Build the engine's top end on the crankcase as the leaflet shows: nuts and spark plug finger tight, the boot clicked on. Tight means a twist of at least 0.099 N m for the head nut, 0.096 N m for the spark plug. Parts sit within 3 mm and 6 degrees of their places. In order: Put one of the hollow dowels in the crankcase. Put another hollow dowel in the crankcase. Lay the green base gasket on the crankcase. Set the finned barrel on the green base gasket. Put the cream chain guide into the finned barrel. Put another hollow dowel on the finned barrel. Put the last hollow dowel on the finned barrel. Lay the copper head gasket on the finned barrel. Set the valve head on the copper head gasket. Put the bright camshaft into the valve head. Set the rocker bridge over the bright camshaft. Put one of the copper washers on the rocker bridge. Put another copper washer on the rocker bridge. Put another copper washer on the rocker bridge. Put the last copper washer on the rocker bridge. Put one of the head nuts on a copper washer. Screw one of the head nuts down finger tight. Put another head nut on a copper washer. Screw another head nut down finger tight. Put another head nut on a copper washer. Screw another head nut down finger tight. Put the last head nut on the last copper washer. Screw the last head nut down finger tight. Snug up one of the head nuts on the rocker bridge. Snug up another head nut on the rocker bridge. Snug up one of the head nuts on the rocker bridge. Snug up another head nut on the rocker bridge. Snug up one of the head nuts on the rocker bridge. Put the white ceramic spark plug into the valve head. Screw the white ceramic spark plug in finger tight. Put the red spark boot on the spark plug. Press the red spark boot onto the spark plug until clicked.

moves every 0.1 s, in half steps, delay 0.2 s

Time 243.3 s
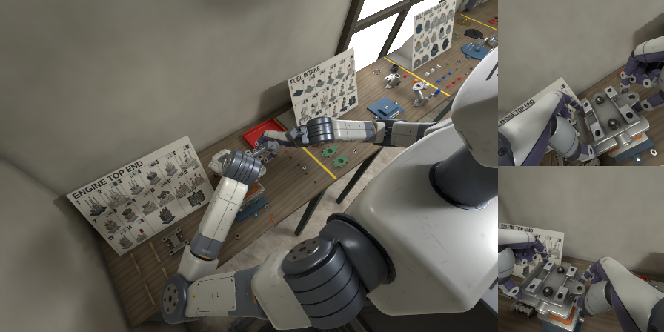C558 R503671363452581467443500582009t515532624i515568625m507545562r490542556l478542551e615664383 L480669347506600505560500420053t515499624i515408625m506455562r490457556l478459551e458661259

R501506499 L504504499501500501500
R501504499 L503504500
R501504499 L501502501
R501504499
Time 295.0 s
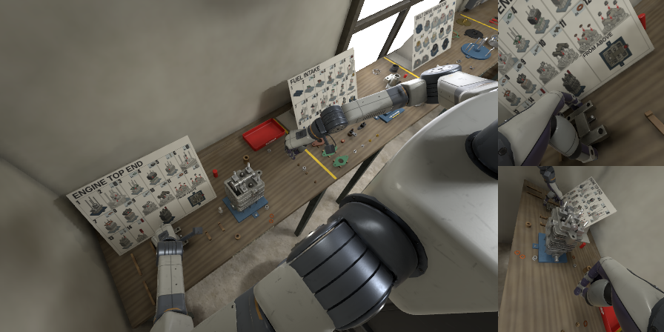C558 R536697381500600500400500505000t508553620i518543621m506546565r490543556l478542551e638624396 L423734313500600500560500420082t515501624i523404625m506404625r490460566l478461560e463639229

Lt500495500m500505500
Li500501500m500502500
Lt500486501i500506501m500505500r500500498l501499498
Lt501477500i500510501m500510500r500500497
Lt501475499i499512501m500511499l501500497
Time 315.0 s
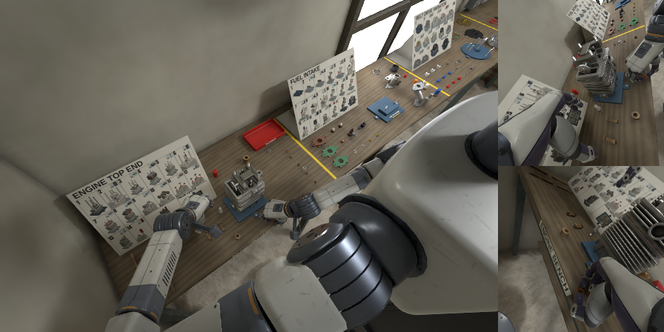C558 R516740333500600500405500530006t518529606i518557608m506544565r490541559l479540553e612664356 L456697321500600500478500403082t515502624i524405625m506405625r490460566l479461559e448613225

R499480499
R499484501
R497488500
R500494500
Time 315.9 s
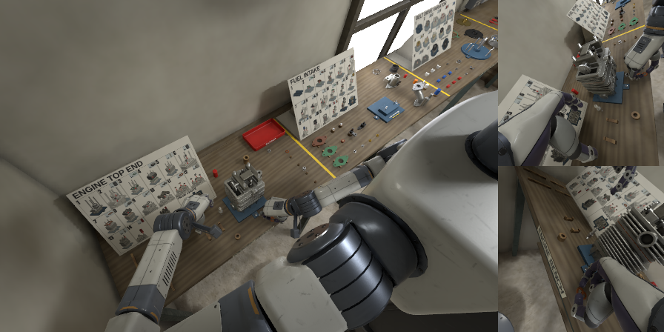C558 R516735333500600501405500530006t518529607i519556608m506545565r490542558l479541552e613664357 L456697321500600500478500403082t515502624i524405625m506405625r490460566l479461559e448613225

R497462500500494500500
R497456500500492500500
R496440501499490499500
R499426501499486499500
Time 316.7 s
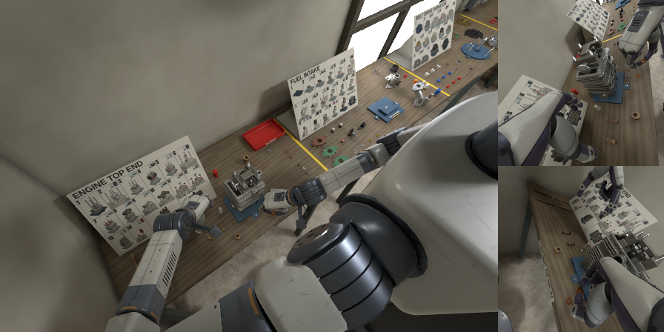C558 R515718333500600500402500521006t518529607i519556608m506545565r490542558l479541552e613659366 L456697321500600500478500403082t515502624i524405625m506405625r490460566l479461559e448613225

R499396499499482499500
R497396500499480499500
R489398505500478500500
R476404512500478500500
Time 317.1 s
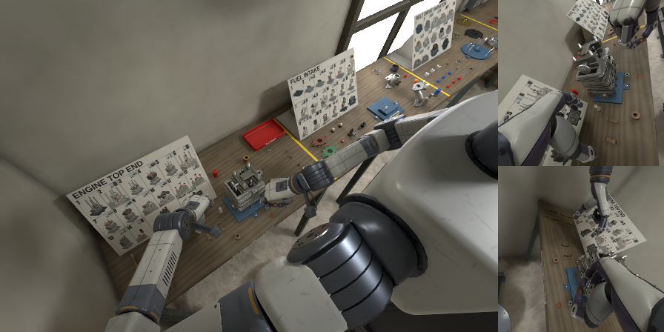C558 R515697332500600500400500507006t518529607i519556608m506545565r490542558l479541552e610654374 L456697321500600500478500403082t515502624i524405625m506405625r490460566l479461559e448613225

R451426524500476500500e442452544
R430454531499476499500e436452537
R419482536499480499500e436460525
R419498536499484499500
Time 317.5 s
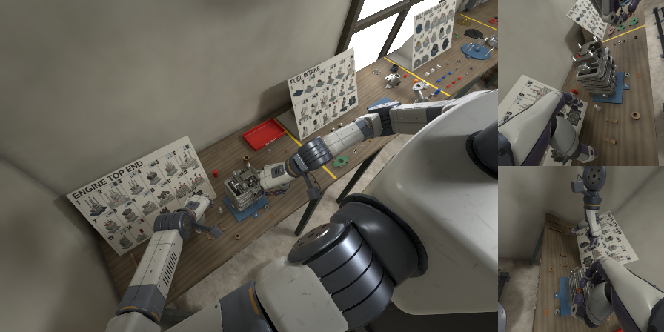C558 R511681334500600500400500494006t518529607i519556608m506545565r490542558l479541552e603646383 L456697321499600500478500403082t515502624i524405625m506405625r490460566l479461559e448613225

R428508535500486500500
R443510530500490503500 L500500500
R457514522500494503500
R470518515
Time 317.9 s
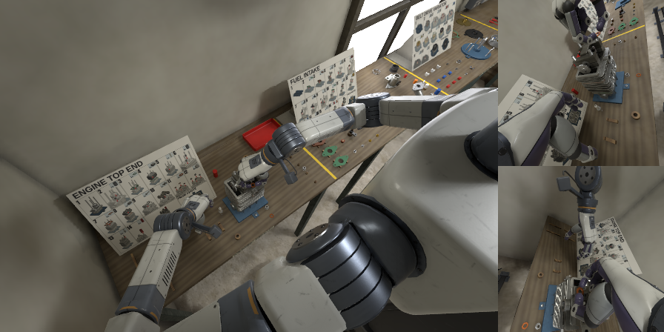C558 R494680341501600500402501481006t518529607i519556608m506545565r490542558l479541552e591640386 L456697321500600500478500403082t515502624i524405625m506405625r490460566l479461559e448613225

R481514509
R490510504500500500500
R496504501
R497502500
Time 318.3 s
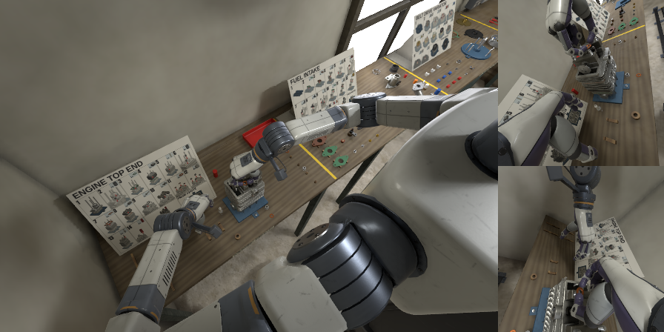C558 R489682344500600500402500479006t518529607i519556608m506545565r490542558l479541552e587639385 L456697321500600500478500403082t515502624i524405625m506405625r490460566l479461559e448613225

hold
R500500500
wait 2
R500502500
hold
R499504501
R500504500
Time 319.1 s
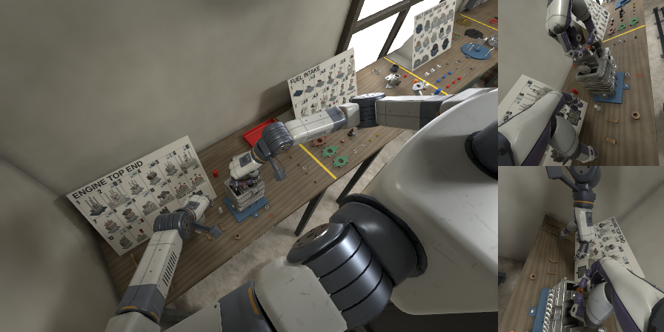C558 R488683344500600500402500479006t518529607i519556608m506545565r490542558l479541552e587639385 L456697321500600500478500403082t515502624i524405625m506405625r490460566l479461559e448613225

R500504500
R501504499
hold
hold
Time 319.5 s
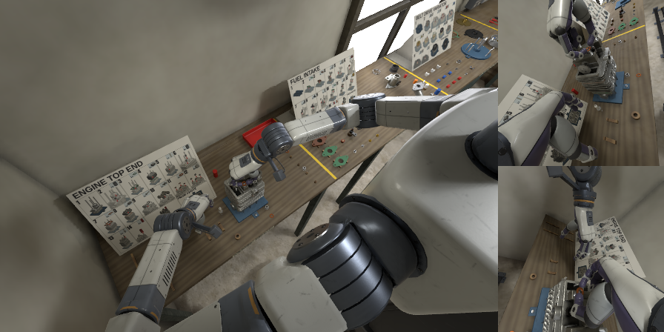C558 R488684344500600500402500479006t518529607i519556608m506545565r490542558l479541552e587639385 L456697321500600500478500403082t515502624i524405625m506405625r490460566l479461559e448613225

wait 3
R500500503
hold
hold
R501502501
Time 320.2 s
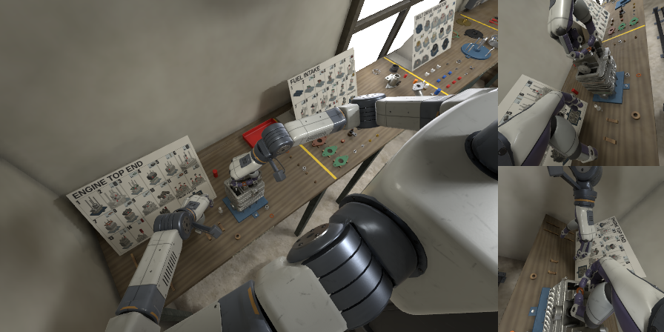C558 R489684344500600500402500479006t518529607i519556608m506545565r490542558l479541552e587639385 L456697321500600500478500403082t515502624i524405625m506405625r490460566l479461559e448613225

hold
hold
hold
hold
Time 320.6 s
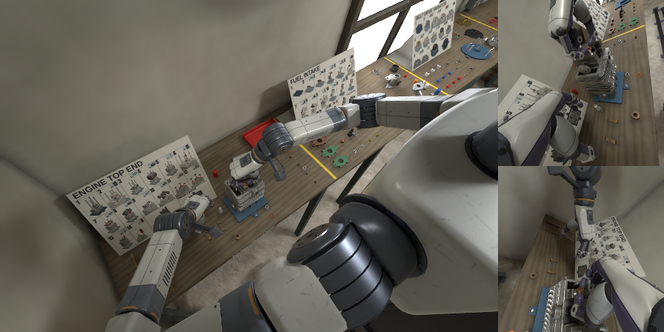C558 R489684345500600500402500479006t518529607i519556608m506545565r490542558l479541552e587639385 L456697321500600500478500403082t515502624i524405625m506405625r490460566l479461559e448613225

R500502500
R500504500
R500508500
R500508500
R500508500
R500508500
R500508500
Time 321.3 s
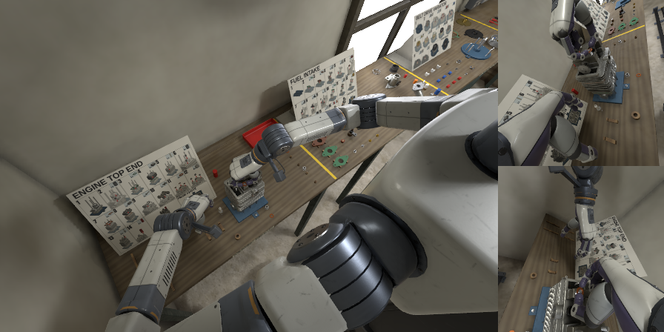C558 R489685345500600500402500479006t518529607i519556608m506545565r490542558l479541552e587640385 L456697321500600500478500403082t515502624i524405625m506405625r490460566l479461559e448613225

R500506500
R500504500
hold
hold
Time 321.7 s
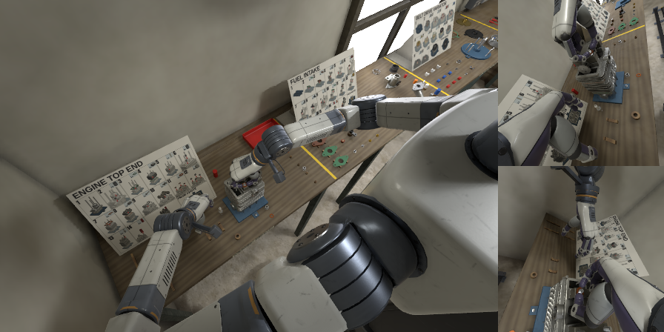C558 R489687345500600500402500479006t518529607i519556608m506545565r490542558l479541552e588640384 L456697321500600500478500403082t515502624i524405625m506405625r490460566l479461559e448613225

hold
Rt499501499i500498499
Rt500500499i500499500
Rt500498500i500502500
Rt500495502i500504500
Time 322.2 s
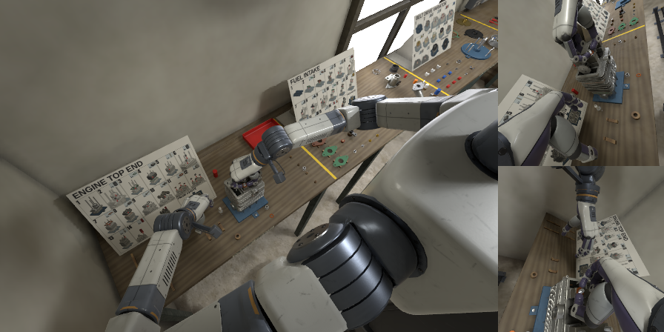C558 R489687345500600500402500479006t518529607i519556608m506545565r490542558l479541552e588640384 L456697321500600500478500403082t515502624i524405625m506405625r490460566l479461559e448613225

Rt500493501i499511499m500499502r500500502l500499502
Rt500498499m500499505r500500503l500500503
Rt500501499i499506500m500499507r500500504l500499503
Rt500503499m500500506r500500504l500500503
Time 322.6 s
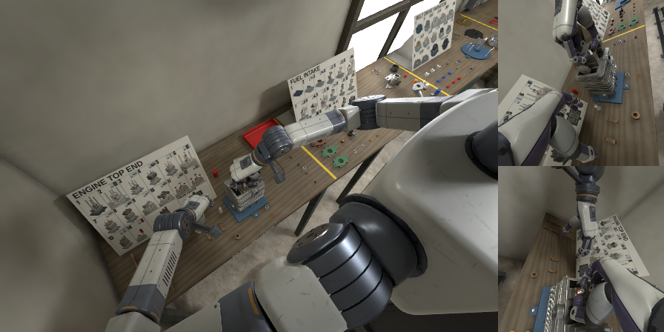C558 R489687345500600500402500479011t517526608i519559608m506545565r490542558l479541552e588640384 L456697321500600500478500403082t515502624i524405625m506405625r490460566l479461559e448613225

Rm500500504
R500498500l500500502
Rm500500502r500499503l500499503
hold
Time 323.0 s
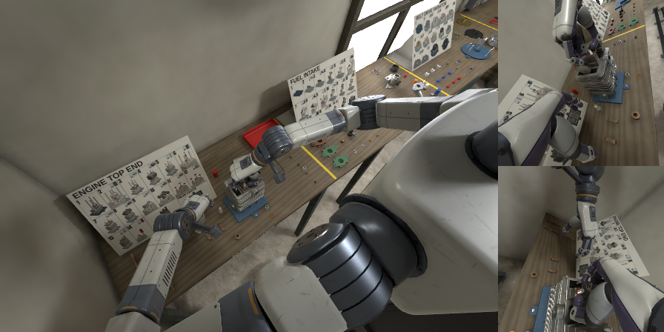C558 R489687345500600500402500479015t517526607i517567608m506543572r490541563l479540556e588640384 L456697321500600500478500403082t515502624i524405625m506405625r490460566l479461559e448613225

hold
R500492500
R501482499
R504468496500502500500
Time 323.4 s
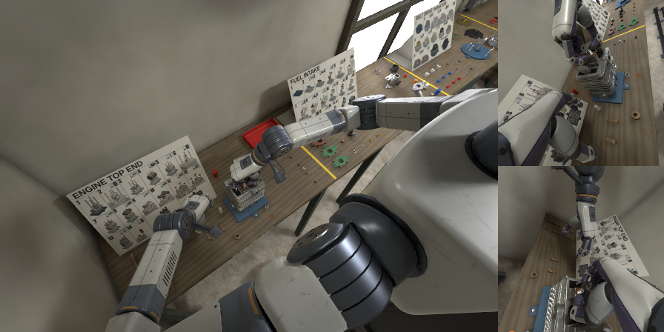C558 R489687345500600500402500479014t517527606i517567608m506543574r490540566l479539560e588640384 L456697321500600500478500403082t515502624i524405625m506405625r490460566l479461559e448613225

R511466495500508500500
R523474489500516500500
R536490482500524500500
R546500473501530499500
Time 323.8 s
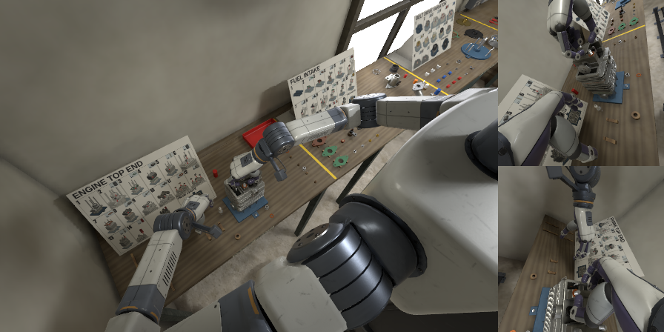C558 R489683344500600500402500480014t517527606i517567608m506543574r490540566l479539560e588639385 L456697321500600500478500403082t515502624i524405625m506405625r490460566l479461559e448613225

R552504467501534499500e529532478
R554506467500536500500e529534475
R554508470500536500500e530534471
R556510469500538500500e529538464
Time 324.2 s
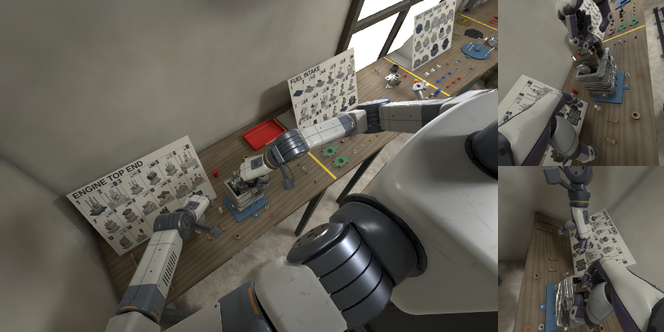C558 R496681341500600500400500496014t517527606i517567608m506543574r490540566l479539560e593644382 L456697321500600500478500403082t515502624i524405625m506405625r490460566l479461559e448613225

R556508469500538500500
R556516469501538499500
R553526471501534499500
R547550480501530499500
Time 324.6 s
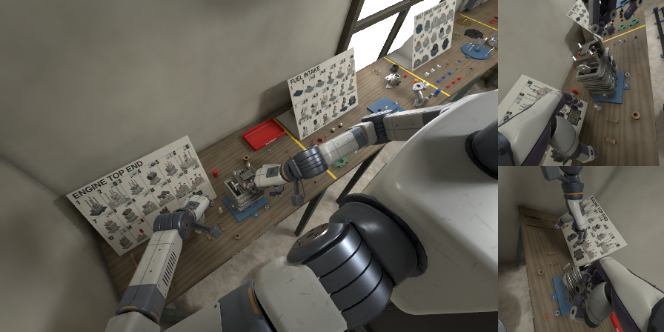C558 R508682334499600500403499524014t517527606i517567608m506543574r490540566l479539560e599651376 L456697321500600500478500403082t515502624i524405625m506405625r490460566l479461559e448613225

R540574492500522500500
R527592505499514499500e544514483
R514596512e534506492
R504598516e524504493
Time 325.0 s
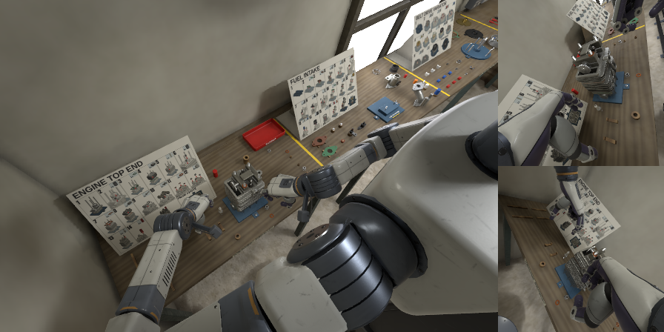C558 R517690330500600500410500543014t517526606i517567608m506543574r490540566l479539560e606658368 L456697321500600500478500403082t515502624i524405625m506405625r490460566l479461559e448613225

R500598514e519506491
R501598513e514508489
R504596513e512508486
R504592513e507508485
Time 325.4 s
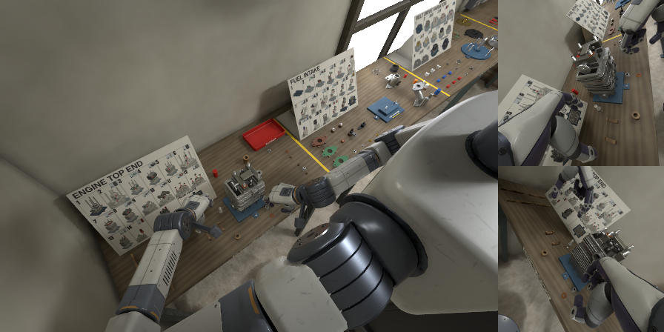C558 R519709333500600500411500545014t517526606i517567608m506543574r490540566l479539560e612659367 L456697321499600500478500403082t515502624i524405625m506405625r490460566l479461559e448613225

R500588514e500508483
R495576515e493508484
R493562518e490506490
R491544517
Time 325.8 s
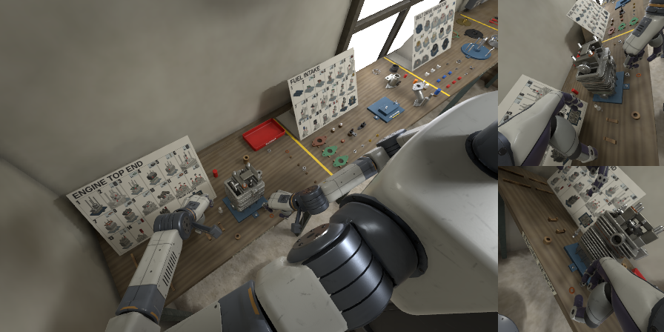C558 R519727335500600500411501545014t517526606i517567608m506543574r490540566l479539560e613660364 L456697321499600500478500403082t515502624i524405625m506405625r490460566l479461559e448613225

R493530513
R496518510
R497510506
R497504503
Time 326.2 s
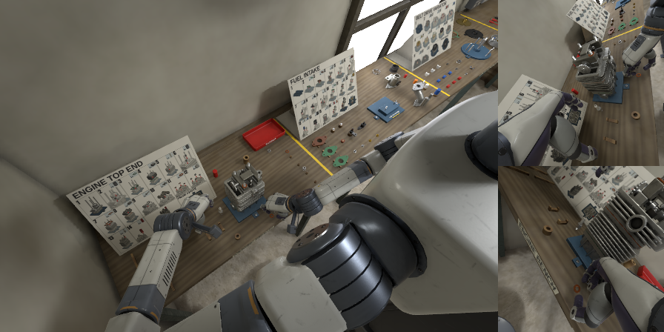C558 R518736338500600500411501545014t517526606i517567608m506543574r490540566l479539560e611661362 L456697321500600500478500403082t515502624i524405625m506405625r490460566l479461559e448613225

R496502501
hold
hold
hold
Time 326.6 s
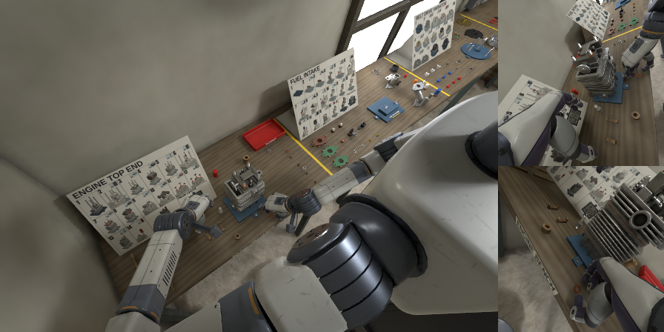C558 R517738339500600500411500545014t517526606i517567608m506543574r490540566l479539560e610661362 L456697321500600500478500403082t515502624i524405625m506405625r490460566l479461559e448613225

R500502500
R500504500
R499506499
R499508499
R497508500
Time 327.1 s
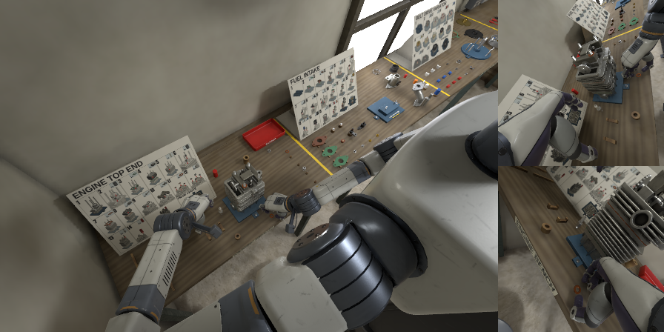C558 R517738339500600500411500545014t517526606i517567608m506543574r490540566l479539560e610662362 L456697321500600500478500403082t515502624i524405625m506405625r490460566l479461559e448613225

R500508500
R500506500
hold
hold
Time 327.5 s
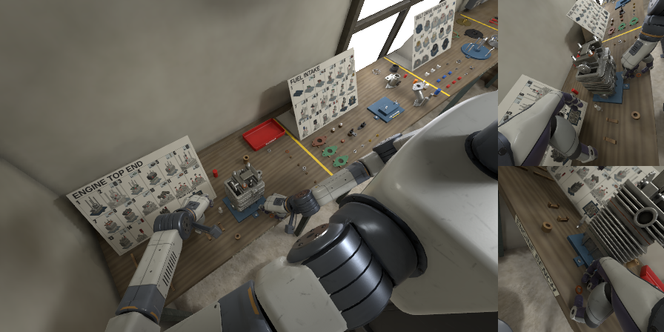C558 R517740339500600500411500545014t517526606i517567608m506543574r490540566l479539560e610662361 L456697321500600500478500403082t515502624i524405625m506405625r490460566l479461559e448613225

hold
Rt500505500i500495500
hold
Ri501495500
Rt500502500i501495500
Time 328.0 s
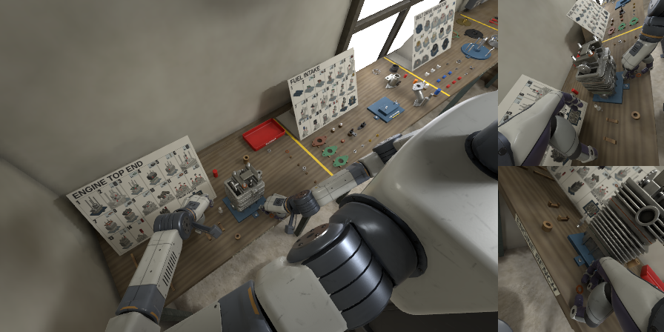C558 R517740339500600500411500545011t517529607i517565608m506543574r490540566l479539560e610662361 L456697321500600500478500403082t515502624i524405625m506405625r490460566l479461559e448613225

Ri501495500
Rt500502500i500495500
hold
Rt500501498i500498498m500500499r500500499l500500499
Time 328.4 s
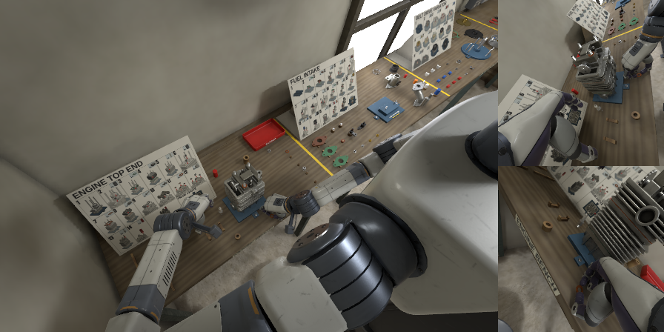C558 R517740339500600500411500545005t517532607i518560608m506543574r490540566l479539560e610662361 L456697321500600500478500403082t515502624i524405625m506405625r490460566l479461559e448613225

Rt501503497i501496497m500500497r500500497l500500497
hold
Rt500504499i501495498m500500497r500500497l501500497
Rm500500497r500500497l501501498
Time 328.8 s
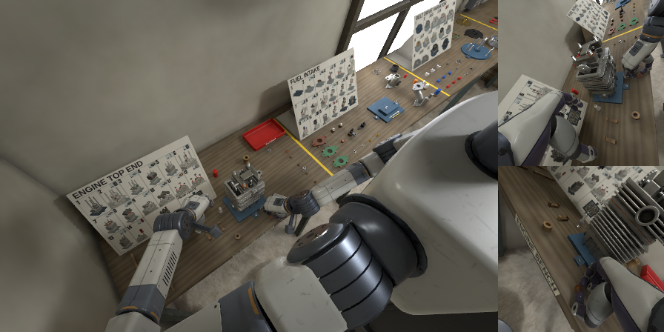C558 R517740339500600500411500545004t518532606i518559608m506543572r490540564l479539558e610662361 L456697321500600500478500403082t515502624i524405625m506405625r490460566l479461559e448613225

Rm500500497l501501498
Rm500500497r500500497l500500498
hold
Rt500502498i501496498m500500498l500500499
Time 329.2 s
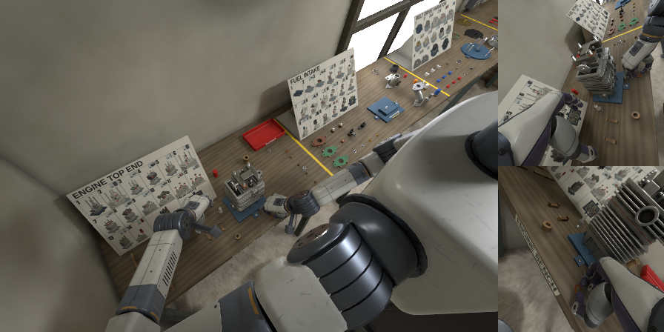C558 R517740339500600500411500545004t518533607i518558608m506543569r490540561l479540555e610662361 L456697321500600500478500403082t515502624i524405625m506405625r490460566l479461559e448613225

R500500500t500501499i500499499m500500501r500500501
R500498500t500499500i500501500l500500501
R499496499t500496500i500503500
Rt500494501i500505500
R499498496i499507500m500500503r500500502l500500502
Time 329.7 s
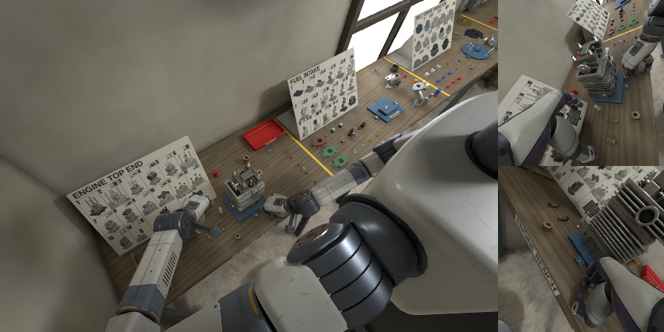C558 R517740339500600500411500545004t518533607i518559608m506543568r491540560l479540554e610662361 L456697321500600500478500403082t515502624i524405625m506405625r490460566l479461559e448613225

R499502496t500498500m500500504r500500503l500499504
R500504494m500500504r500500504
R500506497m500500503r500500502l500500502
Rr500500502l500500501
